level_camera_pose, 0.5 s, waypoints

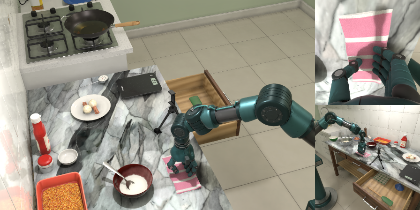R 61 1283 1089, 0 100 0, 96 0 29, 26, tips 0 -23 144, 35 21 146, 12 21 146, -12 21 147, -35 21 146. Camera 2106, -2 65 76, 100 3 0
R515821522500600500596500529026t500500500i500500500m500500500r500500500l500500500

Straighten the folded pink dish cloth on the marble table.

R515823522500600500594500534025i500501500m500501500l500501500
